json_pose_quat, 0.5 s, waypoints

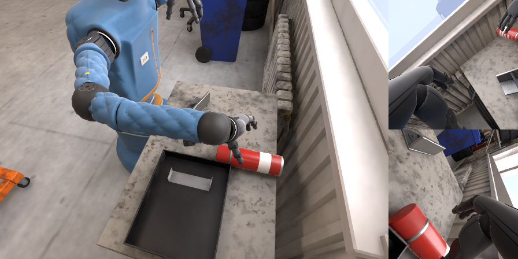R 658 -427 932, 47 0 -88, 0 100 0, 96, tips 17 -12 122, 29 106 123, 6 107 125, -18 107 121. L 365 -26 1109, 0 0 -100, -100 0 0, 96, tips 17 13 122, 29 -106 123, 6 -107 125, -18 -107 121. Camera 627 -788 1439, -19 59 -79, 97 26 -5
{"right": {"position": [0.658, -0.427, 0.932], "rotation": [0.241, 0.000, 0.971, 0.000], "gripper": 0.096, "thumb": [0.017, -0.012, 0.122], "index": [0.029, 0.106, 0.123], "middle": [0.006, 0.107, 0.125], "ring": [-0.018, 0.107, 0.121]}, "left": {"position": [0.365, -0.026, 1.109], "rotation": [0.000, -0.707, 0.707, 0.001], "gripper": 0.096, "thumb": [0.017, 0.013, 0.122], "index": [0.029, -0.106, 0.123], "middle": [0.006, -0.107, 0.125], "ring": [-0.018, -0.107, 0.121]}}

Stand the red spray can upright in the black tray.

{"right": {"position": [0.669, -0.429, 0.907], "rotation": [0.241, 0.001, 0.971, 0.000], "thumb": [0.017, -0.010, 0.123], "index": [0.029, 0.103, 0.125], "middle": [0.006, 0.105, 0.125], "ring": [-0.018, 0.104, 0.121]}}
